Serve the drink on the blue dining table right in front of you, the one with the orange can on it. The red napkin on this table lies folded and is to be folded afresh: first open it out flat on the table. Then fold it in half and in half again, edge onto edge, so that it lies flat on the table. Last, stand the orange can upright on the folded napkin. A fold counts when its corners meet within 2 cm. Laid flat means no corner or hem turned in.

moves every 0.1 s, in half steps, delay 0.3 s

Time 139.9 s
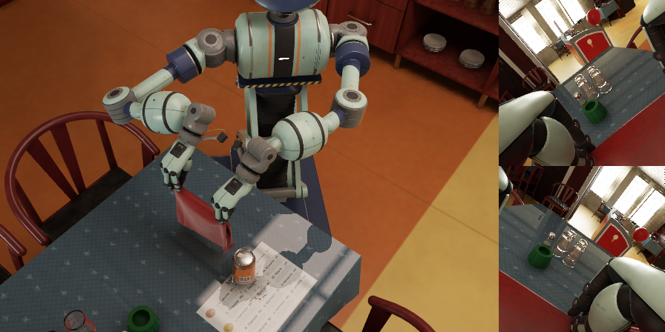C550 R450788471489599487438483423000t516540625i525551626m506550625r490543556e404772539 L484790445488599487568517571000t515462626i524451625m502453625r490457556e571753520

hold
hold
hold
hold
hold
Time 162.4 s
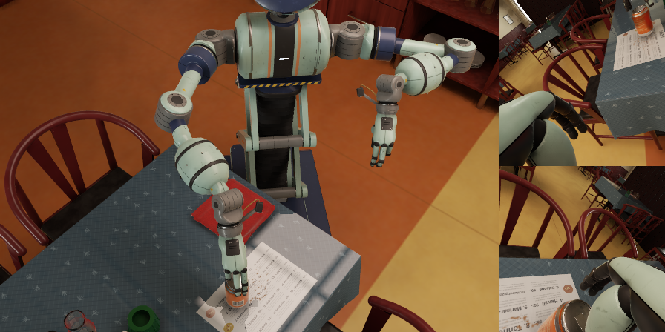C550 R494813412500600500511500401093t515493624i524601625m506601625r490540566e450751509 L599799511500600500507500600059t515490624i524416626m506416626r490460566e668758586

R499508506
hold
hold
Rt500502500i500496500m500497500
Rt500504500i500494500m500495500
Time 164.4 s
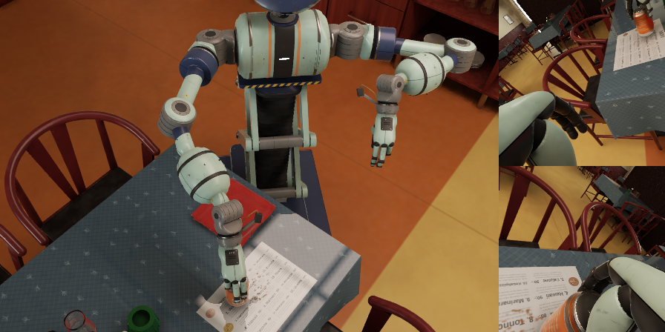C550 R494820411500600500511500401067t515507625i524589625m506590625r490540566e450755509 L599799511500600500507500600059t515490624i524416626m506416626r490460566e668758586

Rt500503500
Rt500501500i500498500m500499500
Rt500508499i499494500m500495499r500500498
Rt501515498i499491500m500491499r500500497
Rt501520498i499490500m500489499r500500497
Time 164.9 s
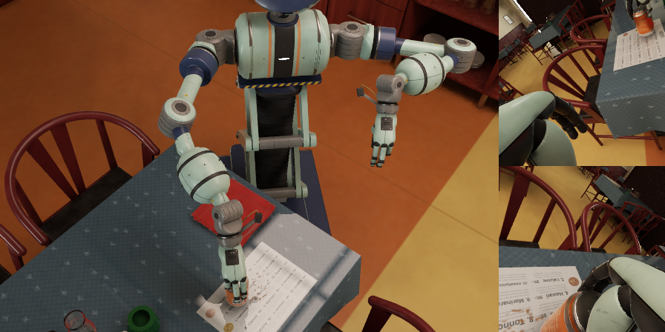C550 R494820411500600500511500401064t515510625i524589625m506589625r490540566e450755509 L599799511500600500507500600059t515490624i524416626m506416626r490460566e668758586

Rt501519498r500500497
Rt501522497i499488500m500487499r500500497
Ri499488499m500487498r500500497
Rr500500497
Rr500501497
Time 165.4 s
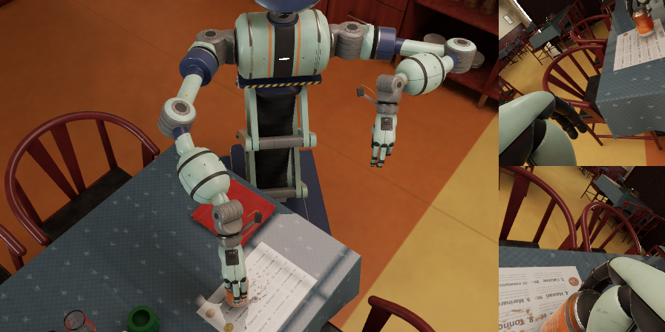C550 R494820411500600500511500401059t516512625i524585625m506587625r490540562e450755509 L599799511500600500507500600059t515490624i524416626m506416626r490460566e668758586

R500480509
R499450515
R497430530498498499500t500523496i499490499r500501498e493468505
R496432557e471460512
R494452574500498500500
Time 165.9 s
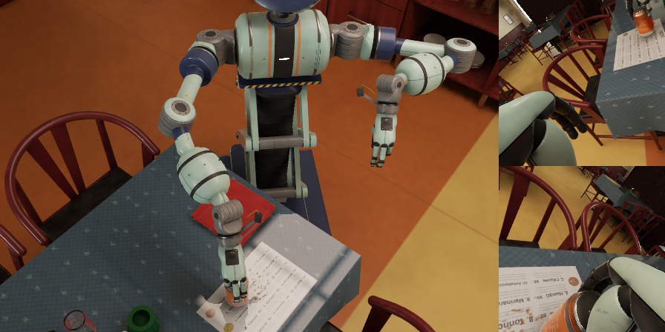C550 R494816412500600500511500401058t516512625i524584625m506587625r490541558e449753509 L599799511500600501507499600059t515490624i524416626m506416626r490460566e668758586

R492476578500496500500r499501499
R495492577500494500500
R496496578502496501500
R497492580502496501500e473490517
R499492586502494501500e472490519
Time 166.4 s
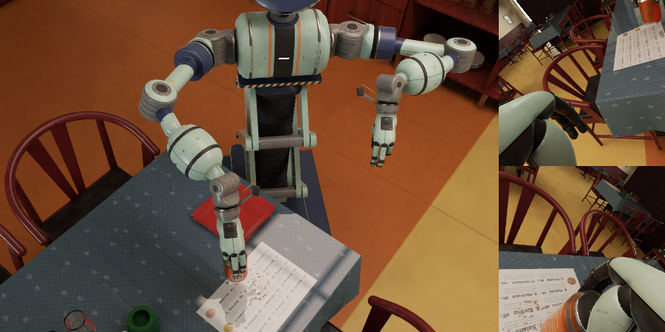C550 R492807427501600499514499401058t515512624i524584625m506587625r490543556e433742517 L599799511500600500507500600059t515490624i524416626m506416626r490460566e668758586

R498494588e472496519
R499496586500496500500e474498518
R499496586500494500500
R499496586502494501500
R497496585502496501500
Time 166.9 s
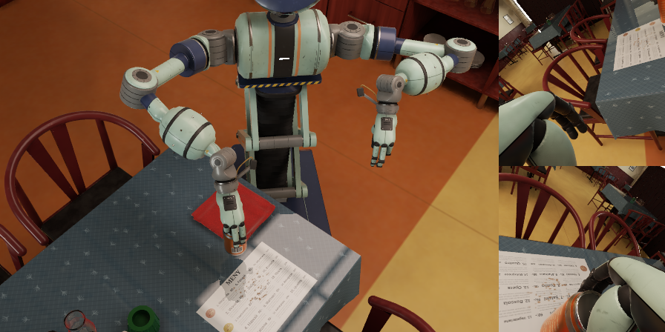C550 R492806451500600499518499402058t515512624i524584625m506587625r489543556e421739525 L599799511500600501507499600059t515490624i524416626m506416626r490460566e668758586

R496496582502496501500
R493502583502496501500e482502515
R494510586502496501500e482504515
R495526572500496500500e486516508
R497548548e499528493
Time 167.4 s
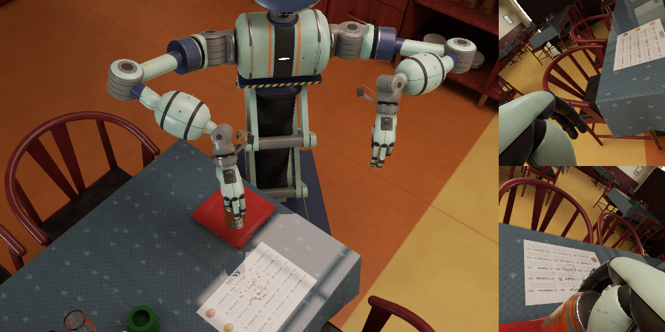C550 R491806471500600499522499402058t515512624i524584625m506587625r489543556e411739533 L599799511500600500507500600059t515490624i524416626m506416626r490460566e668758586

R498546524e509524484
R499522511
hold
hold
L500498504
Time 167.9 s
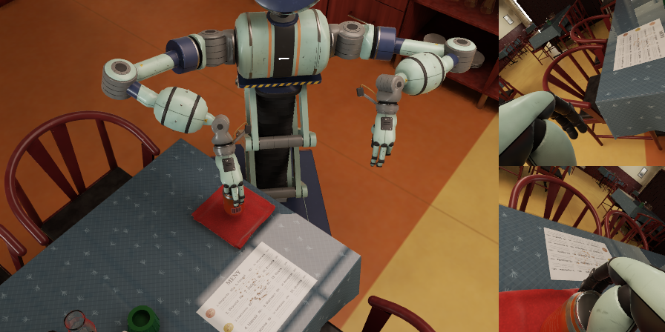C550 R490816484500600499524499403058t515512624i524584625m506587625r489543556e408744535 L599799511500600500507499600059t515490624i524416626m506416626r490460566e668758586

R501500503
R502504501
R501508503
R500508504
R500506504
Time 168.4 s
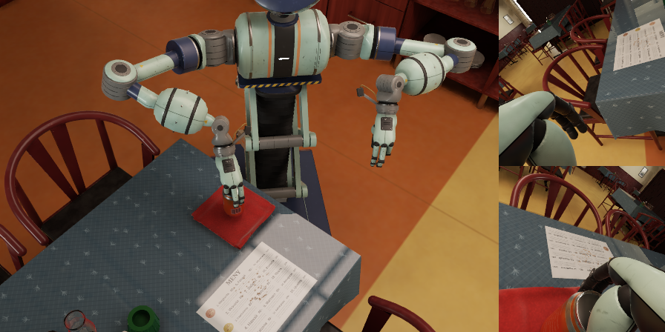C550 R491817484500600499524499403058t515512624i524584625m506587625r489543556e408744535 L599799511500600500507500600059t515490624i524416626m506416626r490460566e668758586

R499504502
R499504502
R500504504
R500504504
hold
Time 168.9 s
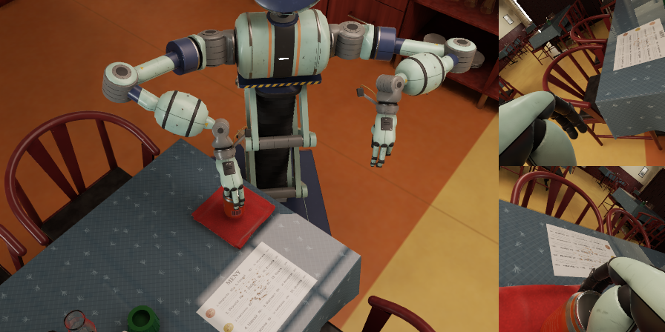C550 R491819484500600499524499403058t515512624i524584625m506587625r489543556e408745534 L599799511500600500507500600059t515490624i524416626m506416626r490460566e668758586

R501500503
R501502503
R499504502
R499496502
hold
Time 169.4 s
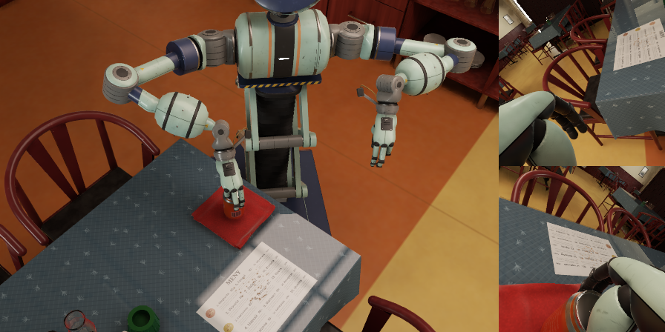C550 R491820484500600499524499403058t515512624i524584625m506587625r489543556e409746534 L599799511500600500507500600059t515490624i524416626m506416626r490460566e668758586

hold
hold
hold
hold
hold
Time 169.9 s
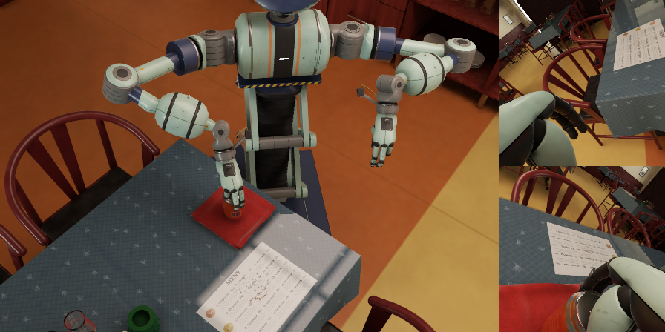C550 R491820484500600499524499403058t515512624i524584625m506587625r489543556e408746534 L599799511500600500507500600059t515490624i524416626m506416626r490460566e668758586

R500500504t501517498i499492500m500491499
Rt500506500i500497500m500497500
Rt500499500i500501500m500501500
hold
Ri500501500m500501500
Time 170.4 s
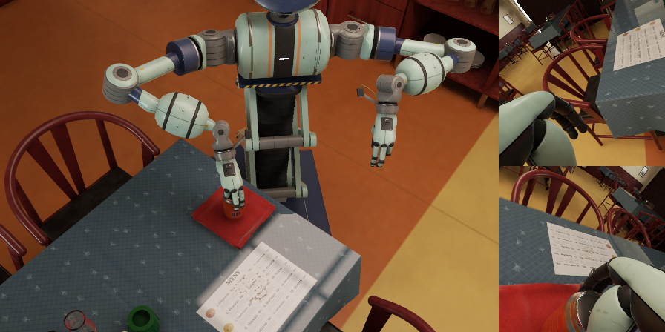C550 R491820484500600499524499403059t515512624i524584625m506587625r489543556e408746534 L599799511500600500507500600059t515490624i524416626m506416626r490460566e668758586

R499500502t500499500i500501500m500501500
Rt500497500i500503500m500503500
Rt500491500i500506500m500506500r500498502
Rt500489500i500509500m500509500r501499505
Rt500489500i500510500m500510500r501497507
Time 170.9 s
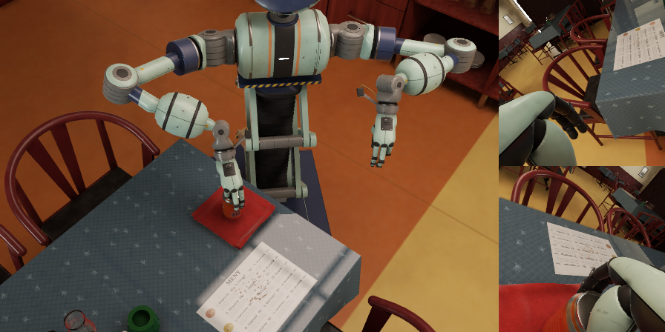C550 R491820484500600499524499403064t515509624i524586625m506589625r489543556e408746534 L599799511500600500507500600059t515490624i524416626m506416626r490460566e668758586

Rt500492500i500508500m500508500r501499509
Rm500504500r500500508
Rm500500499r500500507
Rm500498500r500501505
Rm500498500
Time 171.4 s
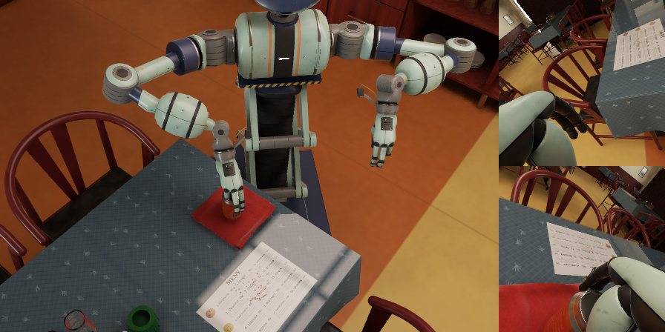C550 R491820484500600499524499403090t515495624i524599625m506602626r490540564e408746534 L599799511500600500507500600059t515490624i524416626m506416626r490460566e668758586

Rr500500503
Rr499500502
hold
Rr499501500
R501482503r500501499
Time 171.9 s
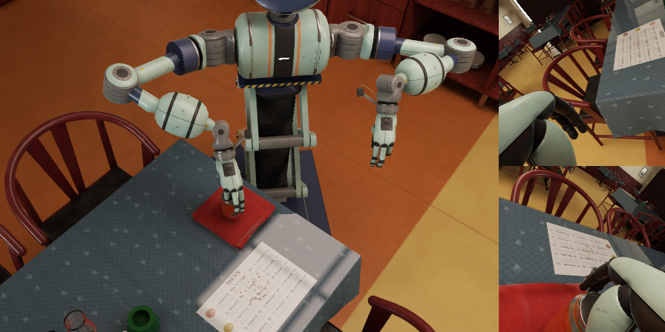C550 R491820484500600499524499403090t515494625i524600625m506600625r490540570e408746534 L599799511500600500507500600059t515490624i524416626m506416626r490460566e668758586

R499444502r500500498
R495412502r501499497
R486402501r500499497e494462519
R470414500e487468527
R454440497502506501500
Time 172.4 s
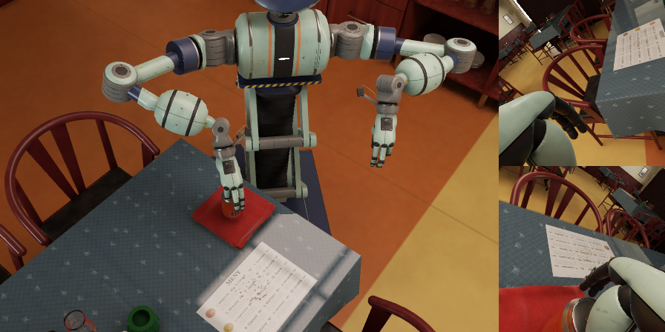C550 R490812484500600499524499403090t515494625i524600625m506600625r490541569e407742537 L599799511500600501507499600059t515490624i524416626m506416626r490460566e668758586

R433462498502510501500r500500499
R412472498502512501500 L499498502
R397478496500512500500
R390484497500512500500
R393490496502512501500
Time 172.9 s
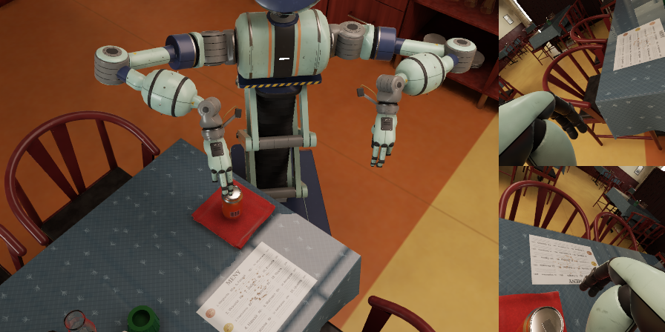C550 R478795483500600500519500402090t515494625i524600625m506600625r490540566e398741550 L599799511500600500507499600059t515490624i524416626m506416626r490460566e668758586

R400496496502512501500
R404498496499512502500
R404498496499514502500
R404498496500514500500
R404498496500512500500
